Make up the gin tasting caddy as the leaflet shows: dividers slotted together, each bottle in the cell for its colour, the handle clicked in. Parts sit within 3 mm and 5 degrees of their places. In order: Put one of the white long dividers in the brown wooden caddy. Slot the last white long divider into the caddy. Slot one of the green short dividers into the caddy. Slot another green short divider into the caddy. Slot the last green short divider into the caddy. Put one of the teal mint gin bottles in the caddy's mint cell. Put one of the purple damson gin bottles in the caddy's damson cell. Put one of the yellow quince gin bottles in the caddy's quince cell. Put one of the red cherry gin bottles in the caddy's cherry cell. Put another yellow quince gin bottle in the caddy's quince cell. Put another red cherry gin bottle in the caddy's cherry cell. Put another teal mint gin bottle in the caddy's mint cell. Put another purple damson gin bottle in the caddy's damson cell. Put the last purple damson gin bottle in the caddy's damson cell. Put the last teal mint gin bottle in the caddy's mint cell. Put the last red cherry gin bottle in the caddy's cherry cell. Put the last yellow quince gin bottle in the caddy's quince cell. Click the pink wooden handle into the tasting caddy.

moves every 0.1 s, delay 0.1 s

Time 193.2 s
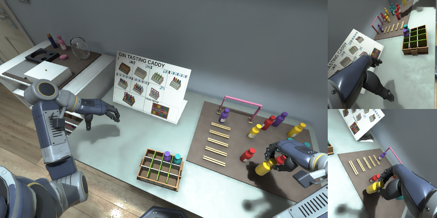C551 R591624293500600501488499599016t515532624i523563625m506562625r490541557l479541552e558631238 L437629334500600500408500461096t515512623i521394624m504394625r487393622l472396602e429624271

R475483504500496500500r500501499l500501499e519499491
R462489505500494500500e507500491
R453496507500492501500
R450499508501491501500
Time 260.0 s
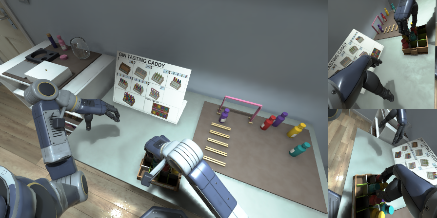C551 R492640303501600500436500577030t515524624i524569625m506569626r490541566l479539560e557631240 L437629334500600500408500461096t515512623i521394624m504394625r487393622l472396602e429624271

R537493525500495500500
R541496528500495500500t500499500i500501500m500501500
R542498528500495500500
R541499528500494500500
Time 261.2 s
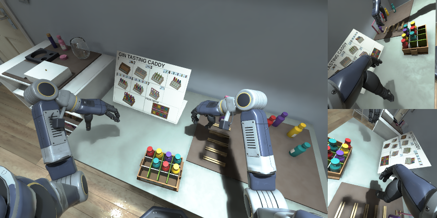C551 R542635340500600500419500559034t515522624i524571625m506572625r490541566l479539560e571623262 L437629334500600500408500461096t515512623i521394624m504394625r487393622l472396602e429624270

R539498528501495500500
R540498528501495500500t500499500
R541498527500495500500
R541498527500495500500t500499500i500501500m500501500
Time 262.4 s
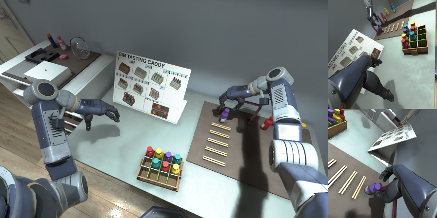C551 R579643367500600501410500543038t515521624i524573625m506573625r490541566l479539560e585599285 L437629334500600500408500461096t515512623i521394624m504394625r487393622l472396602e429624270

R500510499
R500506499
hold
hold
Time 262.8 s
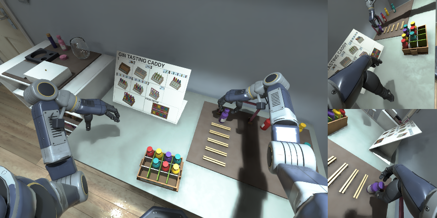C551 R579648367500600501410500543038t515521624i524573625m506573625r490541566l479539560e584600285 L437629334500600500408500461096t515512623i521394624m504394625r487393622l472396602e429624270

hold
hold
hold
R499499499
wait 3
Rt500505500i500496500m500496500
hold
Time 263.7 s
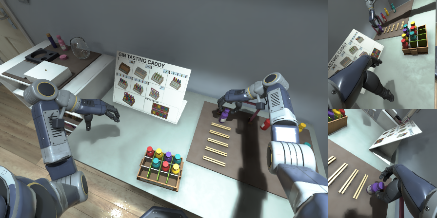C551 R579648367500600501410500543038t515521624i524573625m506573625r490541566l479539560e584600285 L437629334500600500408500461096t515512623i521394624m504394625r487393622l472396602e429624270

Rt500505500i500496500m500496500
Rt500504500i500496500m500496500
Rt500504500i500496500m500496500
Rt500504500i500496500m500496500
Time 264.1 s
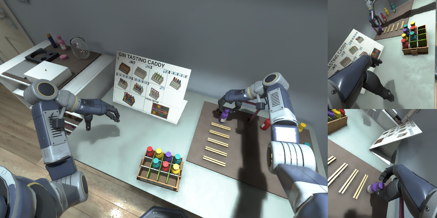C551 R579648367500600501410500543026t515527624i524568625m506568625r490541566l479539560e584600285 L437629334500600500408500461096t515512623i521394624m504394625r487393622l472396602e429624270

Rt500504500i500496500m500496500
Rt500504500i500496500m500496500
Rt500504500i500495500m500496500
Rt500499500i500495500m501500500
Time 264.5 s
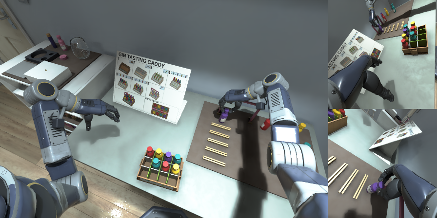C551 R579648367500600501410500543018t515530625i524563625m506564625r490541566l479539560e584600285 L437629334500600500408500461096t515512623i521394624m504394625r487393622l472396602e429624270

Ri500495500m500501500
Rt500505498i500499499m500498499
Rt501512497i499499499m500496499r500500498l500500498
Rt501510498i499500499r500500497
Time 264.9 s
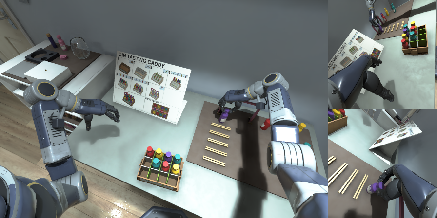C551 R579648367500600501410500543017t515530624i524561625m506563625r490541566l479539560e584600285 L437629334500600500408500461096t515512623i521394624m504394625r487393622l472396602e429624270

Rt500506499m500497499l501500497
R500496498t500506499i499496499m500496499r500500497
R500490498t500507498r500500497l501501498
R500480498l500500498
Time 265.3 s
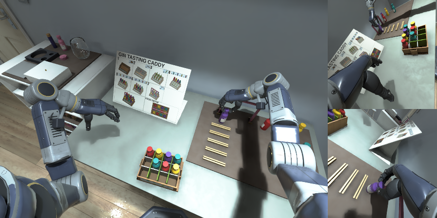C551 R579647366500600501410500543017t515531624i523562625m507563625r490541562l479539556e584600285 L437629334500600500408500461096t515512623i521394624m504394625r487393622l472396602e429624270

R499469498r500500497l500500498
R500462498t501508498m499495498l500500498
R501461499t501509498i500496499r500501497l500501498
R500462499t501510497m499494497l500501498
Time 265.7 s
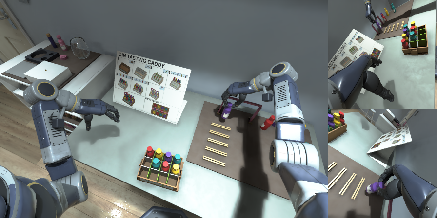C551 R579634366500600501410500543016t515531624i523562625m506563626r490540559l479540554e585599285 L437629334500600500408500461096t515512623i521394624m504394625r487393622l472396602e429624270

R499462498i500495499l500501498
R491467493500501501500m500495498r500501498
R479476485500503501500e499509494
R467487478499504500500e494520487
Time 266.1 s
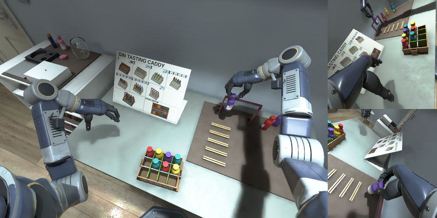C551 R576619364499600501411499545015t516532624i524561626m506563625r490542557l479541552e587596287 L437629334500600500408500461096t515512623i521394624m504394625r487393622l472396602e429624270

R461495474500505500500
R458500473500505500500t500509497r499501499l500501499
R457500472500505501500
R457499472500505501500
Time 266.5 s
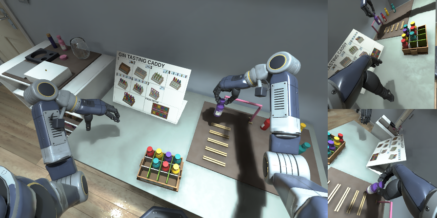C551 R559618354500600501414499551015t516532624i524561626m506563625r490542556l478541551e582607280 L437629334500600500408500461096t515512623i521394624m504394625r487393622l472396602e429624270

R458500472500505500500
R458500472499505500500
R458498472499506501500
R457497472500506501500
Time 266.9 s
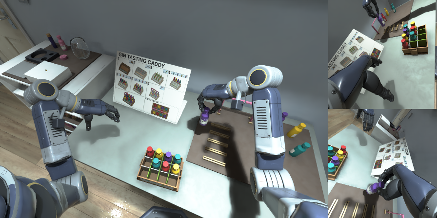C551 R540618342500600501419499558015t516532624i524561626m506563625r490543556l478542551e575616273 L437629334500600500408500461096t515512623i521394624m504394625r487393622l472396602e429624270

R457498473500505500500
R457499472500505500500
R457499471500505500500
R457499470500505501500
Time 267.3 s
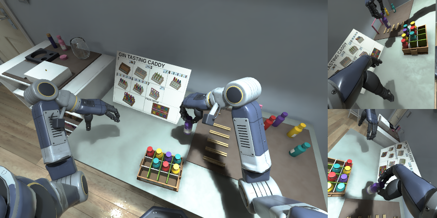C551 R521617330500600501424499565015t516532624i524561626m506563625r490543556l478542551e568621268 L437629334500600500408500461096t515512623i521394624m504394625r487393622l472396602e429624270

R458499470500505501500
R458500470500505500500
R458501471500505500500
R458500473500505501500
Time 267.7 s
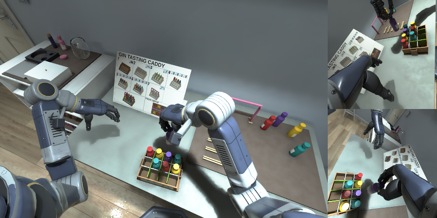C551 R503617317499600501429499571015t516532624i524561626m506563625r490543556l478542551e561624265 L437629334500600500408500461096t515512623i521394624m504394625r487393622l472396602e429624270

R458498474500505501500t499509498i498495498m500494498
R463502475501505500500
R470509479501504500500
R481516485
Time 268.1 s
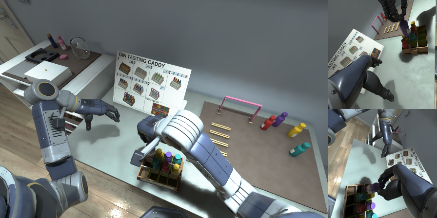C551 R485618307499600502435498576015t515531624i523560625m506562625r490543556l478542551e554623267 L437630334500600500408500461096t515512623i521394624m504394625r487393622l472396602e429624270

R492520492500501501500
R499521497
R501519499
R501514500
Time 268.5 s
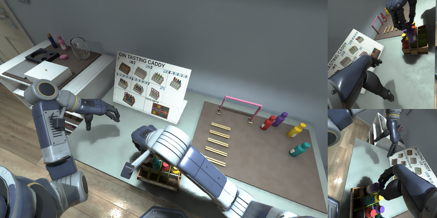C551 R482627304499600502436498577015t515531624i523560625m506562625r490543556l478542551e553626260 L437629334500600500408500461096t515512623i521394624m504394625r487393622l472396602e429624271

R501509499
R501505499
R501502499
hold
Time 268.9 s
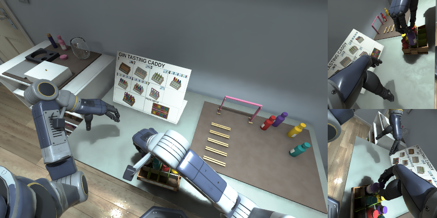C551 R482631304499600502436497577015t515531624i523560625m506562625r490543556l478542551e554628256 L437630334500600500408500461096t515512623i521394624m504394625r487393622l472396602e429624270

hold
hold
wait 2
R502499499
hold
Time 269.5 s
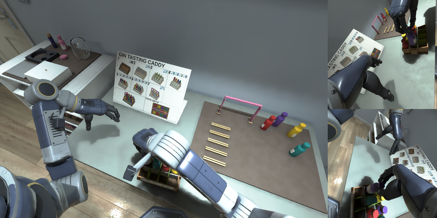C551 R482631304499600502436497577015t515531624i523560625m506562625r490543556l478542551e555628256 L437630334500600500408500461096t515512623i521394624m504394625r487393622l472396602e429624270

Rt501510498i500497499
hold
hold
R500500498501500499500
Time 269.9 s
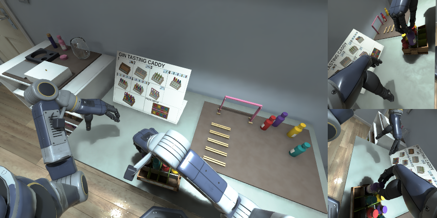C551 R482631304499600502436497577015t515532625i524561625m506563625r490543556l478542551e555628255 L437630334500600500408500461096t515512623i521394624m504394625r487393622l472396602e429624270

R500502498501500498500
R500503498501500498500
R500504499502500498500e502500502
R501506498
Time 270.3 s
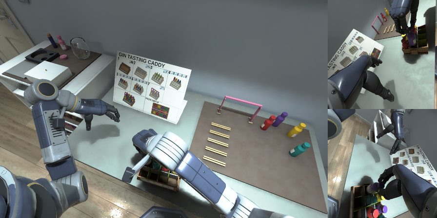C551 R482632304501600504436498577015t515532625i524561625m506563625r490543556l478542551e554628255 L437630334500600500408500461096t515512623i521394624m504394625r487393622l472396602e429624270

R502507499
R501511499500500500500
R500515499
R500517499
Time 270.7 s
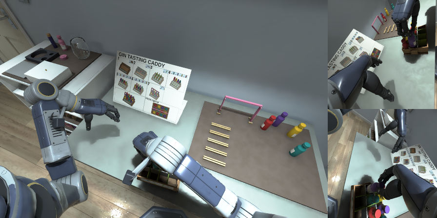C551 R482637304502600504436498577015t515532625i524561625m506563625r490543556l478542551e555629253 L437629334500600500408500461096t515512623i521394624m504394625r487393622l472396602e429624271

R501516499
R501515499
R501514499
R501511499
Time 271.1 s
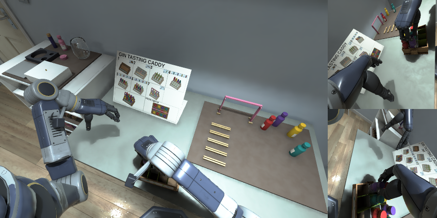C551 R482644304502600504436498577015t515532625i524561625m506563625r490543556l478542551e556630247 L437629334500600500408500461096t515512623i521394624m504394625r487393622l472396602e429624271

R501507498
R501504498
R500502499
hold
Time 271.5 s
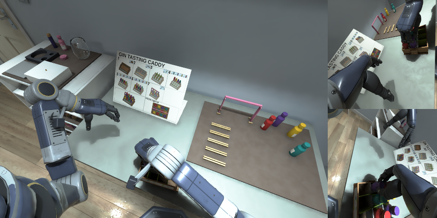C551 R482647304502600504436498577015t515532625i524561625m506563625r490543556l478542551e557631244 L437629334500600500408500461096t515512623i521394624m504394625r487393622l472396602e429624271

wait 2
Rt500505499i499498500m500497499
Rt500499500i500500501m500499500
Rt500498500i500502500m500502500
Rt500497500i500503500m500503500
Rt500497500i500504499m500504500
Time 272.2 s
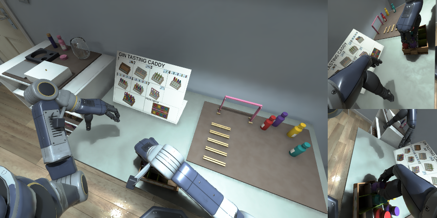C551 R482647304502600504436498577018t515530625i524562626m506563626r490543556l478542551e557631244 L437629334500600500408500461096t515512623i521394624m504394625r487393622l472396602e429624271

Rt500494500i500506500m500506500r500499502l500499501
Ri500505500r500498506l501497503
Ri500504500m500502499r500499504l500499504
Rt500499500r500498504l500499503
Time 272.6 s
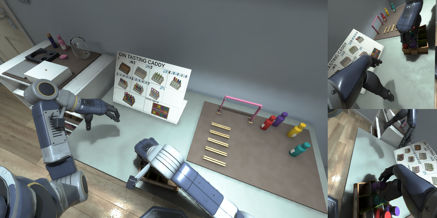C551 R482647304502600504436498577029t515525625i524567625m506569626r490542558l478541552e557631244 L437629334500600500408500461096t515512623i521394624m504394625r487393622l472396602e429624271

Rm500499500r500499505l501500506
hold
Rr500501503
Rr500500502
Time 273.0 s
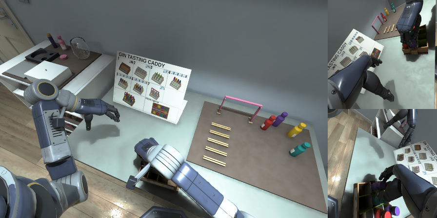C551 R482647304502600504436498577031t515524625i524569625m506569625r490540564l479539558e557631244 L437629334500600500408500461096t515512623i521394624m504394625r487393622l472396602e429624271

hold
Rr500500501
R501497499
R501493499
R501486499
R501479499
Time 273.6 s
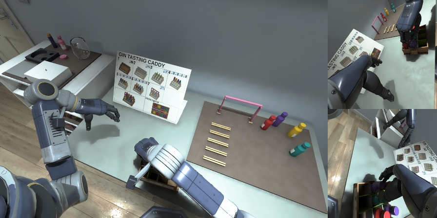C551 R482646304502600504436498577031t515524625i524569625m506569625r490540566l479540559e557630245 L437629334500600500408500461096t515512623i521394624m504394625r487393622l472396602e429624271

R509477502500502500500
R524482508500505500500
R537489512500507500500m501501500
R545494513500508500500
